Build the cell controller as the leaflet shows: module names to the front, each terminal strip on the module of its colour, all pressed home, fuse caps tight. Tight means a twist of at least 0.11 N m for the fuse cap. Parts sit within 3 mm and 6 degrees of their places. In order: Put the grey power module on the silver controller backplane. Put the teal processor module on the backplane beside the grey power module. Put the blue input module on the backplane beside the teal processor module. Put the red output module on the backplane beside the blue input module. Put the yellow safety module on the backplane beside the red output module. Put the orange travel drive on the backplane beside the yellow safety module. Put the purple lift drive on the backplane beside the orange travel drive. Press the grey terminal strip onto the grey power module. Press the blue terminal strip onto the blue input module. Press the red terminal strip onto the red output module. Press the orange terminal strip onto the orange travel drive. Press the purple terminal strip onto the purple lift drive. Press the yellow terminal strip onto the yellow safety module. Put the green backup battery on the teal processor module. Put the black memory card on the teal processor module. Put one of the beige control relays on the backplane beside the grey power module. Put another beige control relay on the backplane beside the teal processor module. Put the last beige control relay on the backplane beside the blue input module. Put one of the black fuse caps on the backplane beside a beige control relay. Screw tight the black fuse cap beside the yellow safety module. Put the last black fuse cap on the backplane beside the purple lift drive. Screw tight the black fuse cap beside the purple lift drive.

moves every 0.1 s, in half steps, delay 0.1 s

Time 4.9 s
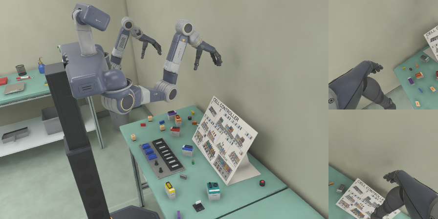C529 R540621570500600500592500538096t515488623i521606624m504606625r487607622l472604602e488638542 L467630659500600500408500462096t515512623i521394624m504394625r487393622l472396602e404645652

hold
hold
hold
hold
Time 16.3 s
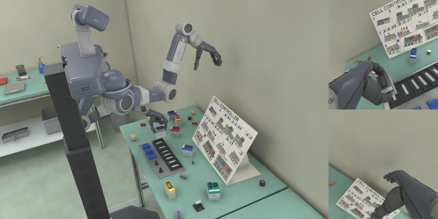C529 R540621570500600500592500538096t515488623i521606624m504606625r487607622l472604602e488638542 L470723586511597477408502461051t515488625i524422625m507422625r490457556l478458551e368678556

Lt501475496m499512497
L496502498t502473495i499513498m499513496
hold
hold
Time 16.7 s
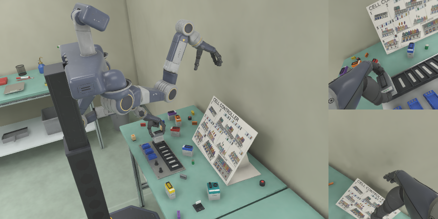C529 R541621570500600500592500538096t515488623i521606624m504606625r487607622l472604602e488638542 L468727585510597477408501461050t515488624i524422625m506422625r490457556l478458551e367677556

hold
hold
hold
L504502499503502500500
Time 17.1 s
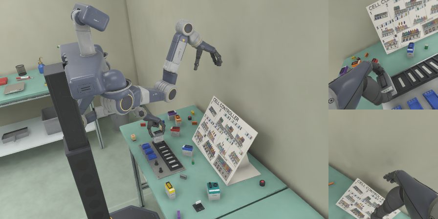C529 R541621570500600500592500538096t515488623i521606624m504606625r487607622l472604602e488638542 L468727585510597477408501461050t515488624i524422625m506422625r490457556l478458551e367677556

L507504500506502501500
hold
L500500500
hold
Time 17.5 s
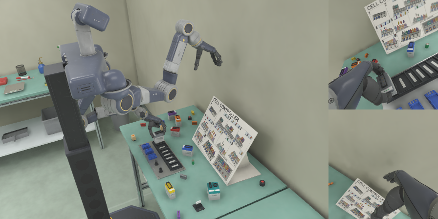C529 R541621570500600500592500538096t515488623i521606624m504606625r487607622l472604602e488638542 L469728585510597479407501462050t515488624i524422625m506422625r490457556l478458551e368678556

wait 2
L497500500
L497504500
L499508498
L499512498
L499514498
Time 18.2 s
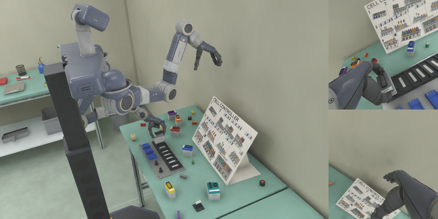C529 R541621570500600500592500538096t515488623i521606624m504606625r487607622l472604602e488638542 L469729585510597479408501462050t515488624i524422625m506422625r490457556l478458551e368678557

L500516500
L498518501t500473495m500513497
L497522500
L497526500t500471494
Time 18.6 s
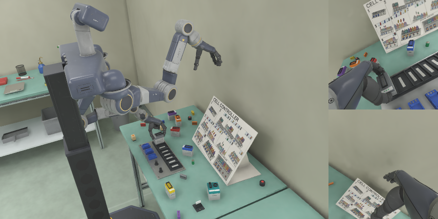C529 R540621570500600500592500538096t515488623i521606624m504606625r487607622l472604602e488638542 L469731585510597479408502462050t516489624i524423625m506424625r490457556l478458551e368678557

L497530500t501470494i498514498m499513497
Lt501469494m499514497
L498522497t501467494
hold
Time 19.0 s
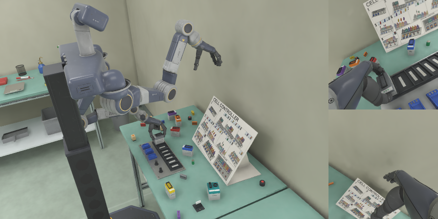C529 R540621570500600500592500538096t515488623i521606624m504606625r487607622l472604602e488638542 L470732586511597479407502462050t516490624i523424625m506425625r490457556l478458551e369679557

hold
Lt501468494
Rr500499500
Ri501500500m501500500r500480501l501492504
Ri502500500m502500500r501448487l503463506
Ri502500500r502438457l507439486
Rr502460447l506448460
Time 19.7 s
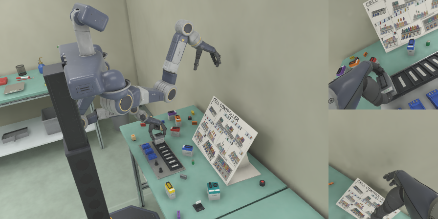C529 R540621570500600500592500538096t515488623i522605624m505606625r488581621l473590608e488638542 L470732586511597479407502462050t516490624i523425625m506425625r490457556l478458551e369679557

Rl504475456
Rr501499488l501496474
Rr500500498
R500502497t500504501i500493501m500496500r500500497l500501495 Lt501476497i499510499m500510498
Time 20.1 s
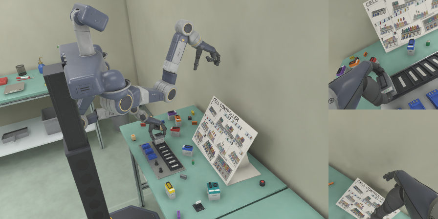C529 R540621570500600500592500538096t515488623i523606624m506606625r490540570l479539564e488638542 L470732586511597479407502462050t516490624i523425625m506425625r490457556l478458551e369679557

R500516483497494500500t500512501i500486501m500488500e491514502 L495518496t500492500i500503500m500503500
R498534467493486498500m500488500e483532500 L496512495t500501500i500499500m500499500
R495552449492478496500t500506500i501496500m500495500e480550493 L496508495t500502500i500498500m500498500
R491564434491474494500t500504500i501499500m500496500e478562484 L496498495t500503500i500497500m500497500
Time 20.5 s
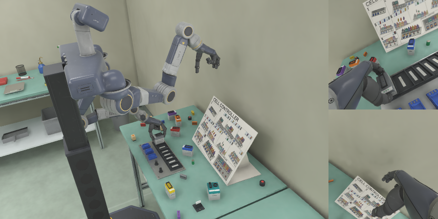C529 R540627565501600497589500545080t515499624i523592625m506595625r490540566l478540560e485645541 L470733586510597479407501462054t516492624i524423625m506423625r490457556l478458551e369679557

R488570427490472493500t500508501i500496500m500496500r500500499e478568474 L495492496t500504500i500496500m500496500
R487574425490472493500t500503500i500499500m500497500r501500500e481570464 L496488498t499509500i500487500m500487500r500502504l500501504
R489576424490472493500r501500500 L497472500t499505500r500501504l500501503
R490576426491472494500r500500501 L496452505r500502507l501502506
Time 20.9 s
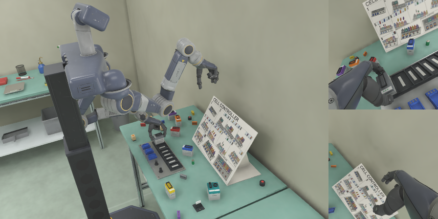C529 R538642549508599491578500563072t515504625i524590625m506591625r490540566l478540560e481660534 L469731585510597479407501462070t516498624i524413626m506414625r490458558l478459553e368678557

R490574426492474493500t500499500r499500500 L484442529503500500500t500499500l500501503
R487574425491474492500 L469442553505502504500r500501505l500500503
R485576426491474492500 L460450567508504504500r500500502l500500502
R488576427491474492500 L457460576508504504500r500500502
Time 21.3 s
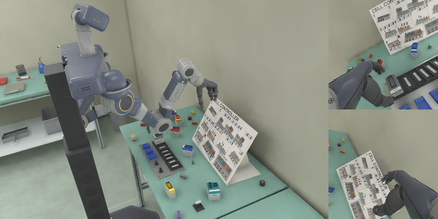C529 R537659533517598487563500577074t515503624i524591625m506592625r490540566l479540560e475675521 L465719593508598482407501463074t515498624i524409625m506409625r490460565l478460557e369678557

R489576428494472492500 L455468580508504504500
R491576427496472491500 L455472583511504504500l501500501
R490578426494474489500 L454476586511504504500
R488580427494474489500 L454482586508504504500
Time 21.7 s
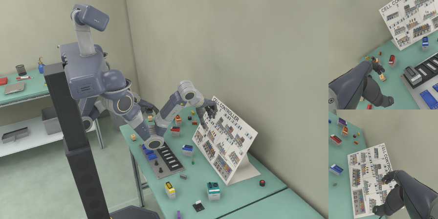C529 R535676517526596487546500589074t515503624i524591625m506592625r490540566l478540560e464685506 L455712612505599489406501466074t515498624i524409625m506409625r490460566l479461559e375683559

R489580428496474491500 L454486586508502504500
R489580428496474491500 L454488586511502504500
R489580428496472488500 L455490583511504504500
R489582428498472487500 L458492578508504504500
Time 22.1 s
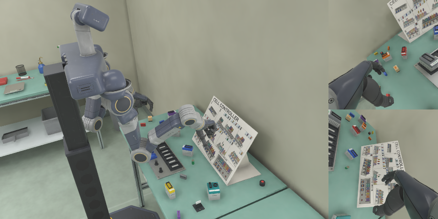C529 R533693502536593490528500596074t515503624i524591625m506592625r490540566l478540560e452690494 L445709631502600496405501468074t515498624i524409625m506409625r490460566l479460559e388688566

R489582428499472488500 L466498562507502502500
R491582430497472490500 L476500545
R493580433498472487500 L485500523502500503500
R495576439499474488500
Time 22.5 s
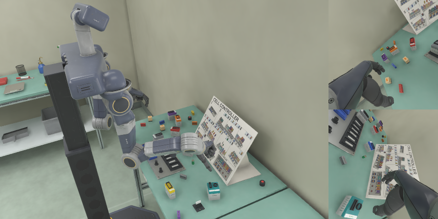C529 R532711487545589497507500600074t515503624i524591625m506592625r490540566l478540560e447691491 L439708643501600499405501469074t515498624i524409625m506409625r490460566l479460559e397691573

R494562452500482493500
R497546465499490496500
R497524482
hold
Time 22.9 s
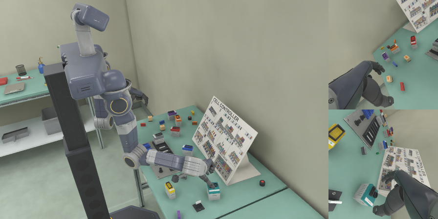C529 R531723478550586503495499600074t515503624i524591625m506592625r490540566l478540560e450691491 L439708644500600500405500470074t515498624i524409625m506409625r490460566l479460559e397691573

R497500500
hold
hold
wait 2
R499498498 L498502501
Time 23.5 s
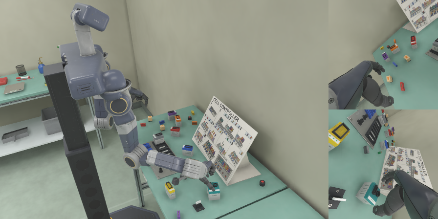C529 R531724478550587503495500600074t515503624i524591625m506592625r490540566l478540560e450691491 L439708644500600500405500470074t515498624i524409625m506409625r490460566l479460559e397691573

hold
hold
hold
R502522499500502500500
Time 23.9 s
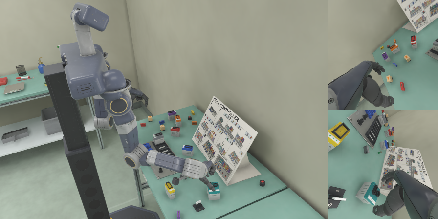C529 R531724478550587503495500600074t515503624i524591625m506592625r490540566l478540560e450691491 L439709644500600500405500470074t515498624i524409625m506409625r490460566l479460559e397691573

R506544501
R508550501e505500506
R508544501
R506526501
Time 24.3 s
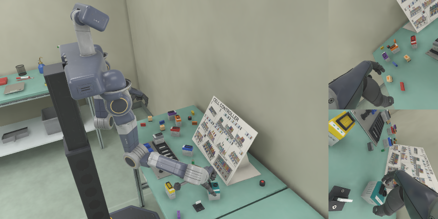C529 R533734478550587502496500600074t515503624i524591625m506592625r490540566l478540560e451691492 L439709644500600500405500470074t515498624i524409625m506409625r490460566l479460559e397691573

hold
hold
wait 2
Rt500504500i500496500m501496500
Rt500512500i500488500m501488500
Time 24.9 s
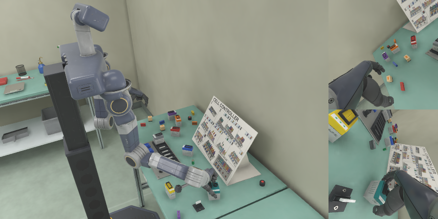C529 R533735478550587502496500600074t515503624i524591625m506592625r490540566l478540560e451691492 L439709644500600500405500470074t515498624i524409625m506409625r490460566l479460559e397691573

Rm500488500
Rt500511500i500489500m500489500
Rt500508499i500497499m500496499r500500499
Rt501523497i499491499m500491498r500500497l500500498
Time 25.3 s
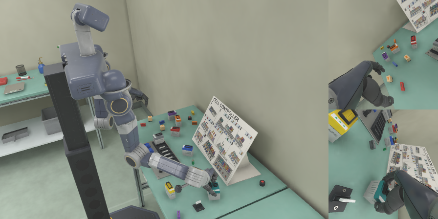C529 R534735478550587502496500600053t515512625i524580626m506580626r490540566l478540560e451691492 L439709644500600500405500470074t515498624i524409625m506409625r490460566l479460559e397691573

Rt503537490i498484497m499484495l501500497
Rt503538489i498482497m499482494r500500497
Rt503540488i498478496m499478494r500500497l501501498
Rt503538488l501500498
Rt503536490i499480497m500480495r500500497l500500498
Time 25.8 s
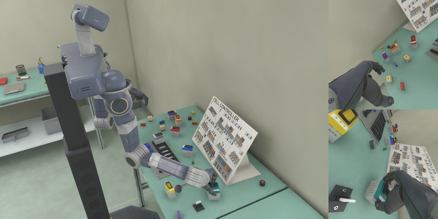C529 R533735478550587502496500600050t515515624i523580625m506579625r490540561l479540555e451691492 L439709644500600500405500470074t515498624i524409625m506409625r490460566l479460559e397691573

Rt502531492i499483498m500483496l500500498
Rt501527494i499486498m500486496r500501497l500500498
R497496500t501520497i499489499m499489498r500501497l500501498
R498476501498502501500t500517497i499491499m499490498l500501498
R500454507497504502500t500516498m499491498r500501498l500501498
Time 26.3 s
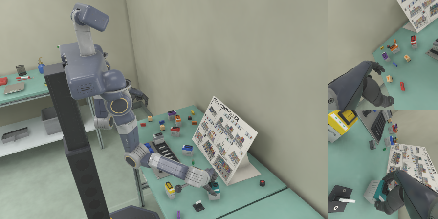C529 R533734478550587502496500600051t515514625i524580626m506580626r490541558l478541553e450691492 L439709644500600500405500470074t515498624i524409625m506409625r490460566l479460559e397691573

R502446526495514506500m500491498
R500450544493526510500t501523496i499488498m500488497r500502499
R496460555493534510500t502531493i499485498m500485496
R493470558494536509500t502533492i499484498m499484496
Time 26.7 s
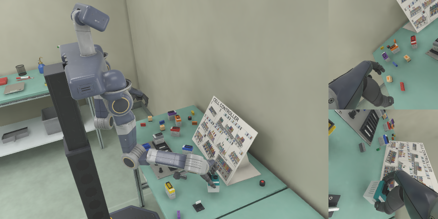C529 R534724484544589491510505599051t515513625i524579625m506579625r490542556l478541551e443692490 L439709644500600500405500470074t515498624i524409625m506409625r490460566l479460559e397691573

R486476562496538508500
R480478567496538508500t502531492
R471478576498538507500t502530493i498485497m500485496
R465476583501538504500t501528493m500486496
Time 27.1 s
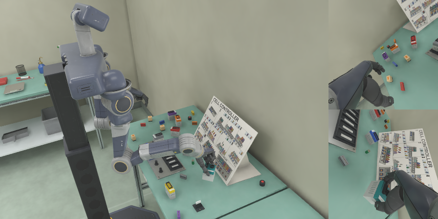C529 R530719498533591476537511592050t515514624i524579626m506579625r490543556l478541551e434691482 L439709644500600500405500470074t515498624i524409625m506409625r490460566l479460559e397691573

R456478592501538502500t501527495i499486498
R450482597500536500500t501525495i499487498m500487497
R444484596500534500500i499488498m500488497
R442486593500534497500t501523496i499489499
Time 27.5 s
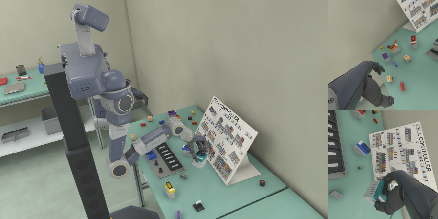C529 R522715515525592469557512581051t515514624i524579625m507579625r490543556l478541551e432690476 L439709644500600500405500470074t515498624i524409625m506409625r490460566l479460559e397691573

R438490591499534496500m499489497
R435496590499532496500
R434500589499532496500t501524495i499488498m499488497
R430504587499532496500t502527495i499487498m500487497
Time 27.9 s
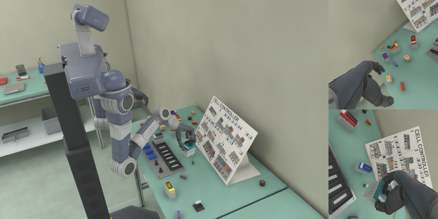C529 R507714538519591462577510563051t515514624i524579626m506579625r490543556l478541551e440691480 L439709644500600500405500470074t515498624i524409625m506409625r490460566l479460559e397691573

R427510583500534493500t502528494i499486498m500486497
R428516581500532493500t502530493
R425520577500524493500
R423524574500516493500m499486496
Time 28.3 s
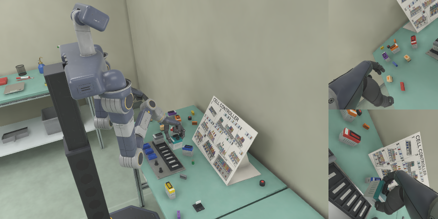C529 R491716556514589457590506543050t515514624i524579626m507579625r490543556l478541551e447691495 L439709644500600500405500470074t515498624i524409625m506409625r490460566l479460559e397691573

R425530570500506493500t502528494e497488564
R429534562498500494500
R446534545499498496500t501526495i499487498m500487497
R467532527500498497500t501525495
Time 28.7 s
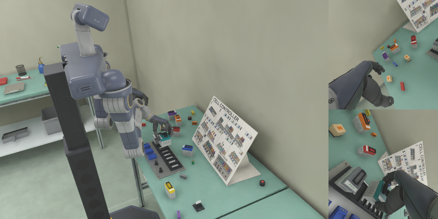C529 R475723571518588455592501539050t515514624i524579626m506579625r490543556l478541551e446689507 L439709644500600500405500470074t515498624i524409625m506409625r490460566l479460559e397691573

R486520511i499488498m500488497
Rt501524496
hold
hold
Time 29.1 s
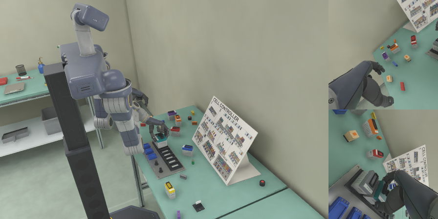C529 R473727574519588456592500539051t515514624i524579625m507579625r490543556l478541551e446688508 L439709644500600500405500470074t515498624i524409625m506409625r490460566l479460559e397691573

hold
R502502496500502497500t501527495i499488498m499487497
R505506496499502496500
R503504498
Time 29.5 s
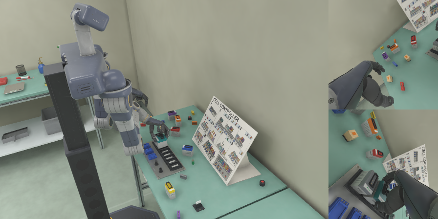C529 R474728573520587455592499539051t515514625i524579625m506579625r490543556l478541551e446688508 L439709644500600500405500470074t515498624i524409625m506409625r490460566l479460559e397691573

hold
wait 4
R500500500
R500506500
R499512498
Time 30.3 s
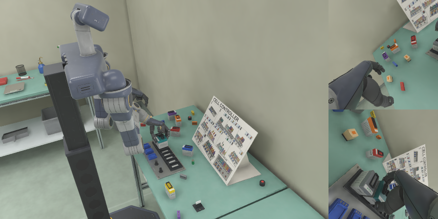C529 R474728574520587455592499539051t515514625i524579625m506579625r490543556l478541551e446688508 L439709644500600500405500470074t515498624i524409625m506409625r490460566l479460559e397691573

R499514496
R500514497
R500518497t503528494i499488498
R499522496
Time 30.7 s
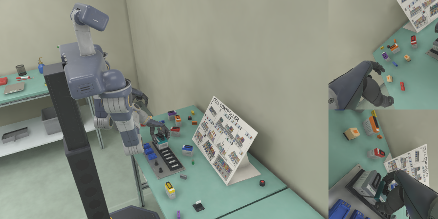C529 R474730574520587455592499539050t513513624i524578625m506579625r490543556l478541551e446688508 L438709644500600500405500470074t515498624i524409625m506409625r490460566l479460559e397691573

R501526494t506529494i499487498m500486496
R501530494t505532493i499485498m500485496
Rt505534492m500484496
hold
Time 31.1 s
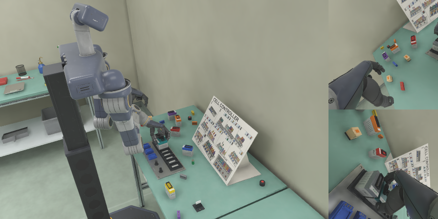C529 R474732574520587455592498538050t511513624i523577625m505578625r490543556l478541551e446688509 L438709644500600500405500470074t515498624i524409625m506409625r490460566l479460559e397691573

R501520492i500485497
hold
Rt504526496i500489499m501489498
R501516492t501509500i500496500m500496500
R501512492t500499500i500501500m500501500
R501506492t500498500i500502500m500502500
R500498493t500497500i500503500m500503500
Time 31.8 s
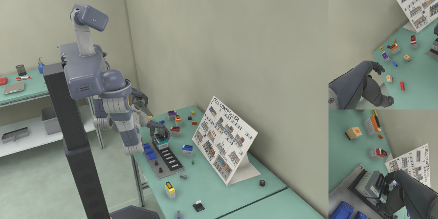C529 R474733574520587455592499538054t511511624i523579625m505579625r490543556l478541551e446688508 L439709644500600500405500470074t515498624i524409625m506409625r490460566l479460559e397691573

R498492494t500497500i500504500m500504500
R499488496t502491500i500511500m500511500r500500503l500500503
R500470497t503493500m501509500r500499504l500499503 L498498497
R506452495500502500500r500498507l501498506
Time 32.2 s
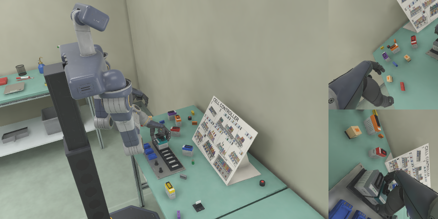C529 R474731573520587455592499539068t512504624i523587625m505588625r490543558l478541553e446688508 L439709644500600500405500470074t515498624i524409625m506409625r490460566l479460559e397691573

R528444484510516503500t502499500m501502500
R553446471520534507500i501501500r499501503l500500503
R572460459529546509500r500500502l500500502
R581474455532550506500r500500502
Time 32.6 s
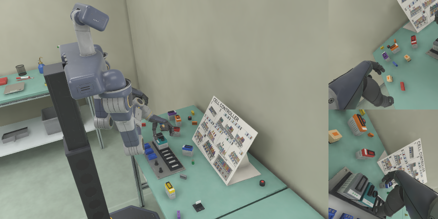C529 R482720570509592462597499522074t514502624i524591625m506591625r490541564l478540558e447689506 L439709644500600500405500470074t515498624i524409625m506409625r490460566l479460559e397691573

R584490453533550501500
R583500454533550498500r500499501l501500501
R577508453532548496500r500499501
R569514459528544494500
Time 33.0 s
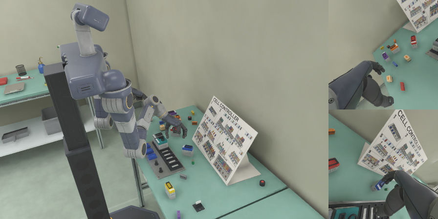C529 R500719561498599485599500484075t515502624i524591625m506591625r490541566l479539559e448690501 L439709644500600500405500470074t515498624i524409625m506409625r490460566l479460559e397691573

R553520468522534493500
R538520477514524495500
R518510487506512495500
R504502495
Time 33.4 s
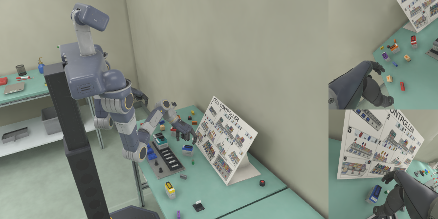C529 R510723555499600500592500462075t515502624i524591625m506591625r490540566l479539560e448690499 L439709644500600500405500470074t515498624i524409625m506409625r490460566l479460559e397691573

hold
hold
R502524499500500500500
R505550496500502500500
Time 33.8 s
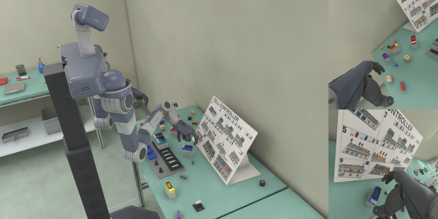C529 R511723555501600500592500462075t515502624i524591625m506591625r490540566l479539560e448690498 L439709644500600500405500470074t515498624i524409625m506409625r490460566l479460559e397691573

R504556495
R502548496
R500528497
R499508498
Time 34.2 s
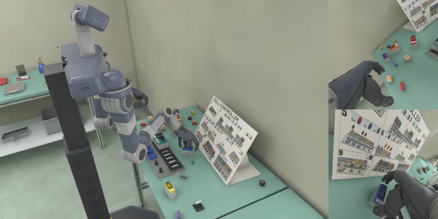C529 R511735555500600500592500461074t515502624i524591625m506591625r490540566l479539560e447691497 L439709644500600500405500470074t515498624i524409625m506409625r490460566l479460559e397691573

hold
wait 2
R497498500
R493496500501498502500
hold
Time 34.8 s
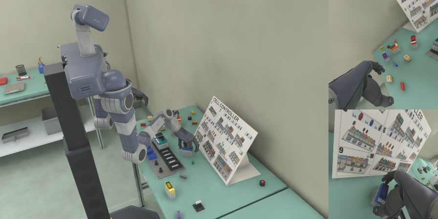C529 R511734555500600500592500461075t515502624i524591625m506591625r490540566l479539560e447691497 L439709644500600500405500470074t515498624i524409625m506409625r490460566l479460559e397691573

hold
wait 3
Rt500509500i500491500m500491500
Rt500513500i500487500m500488500
Rt500513500i500487500m500488500
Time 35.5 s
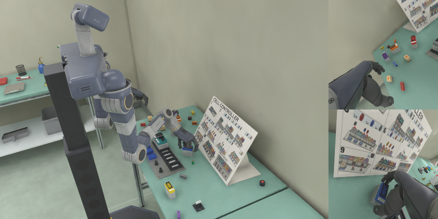C529 R511734555500600500592500462065t515507624i524586625m506586625r490540566l479539560e447691497 L439709644500600500405500470074t515498624i524409625m506409625r490460566l479460559e397691573

Rt500504500i500498500m500499500
Rt501515499i499494500m500494499r500500498l500500498
Rt503531494i498487498m500487497r500500497
Rt504539489i498481496m499482495r500500497l500500497
Rt503537489i498480496r500500497
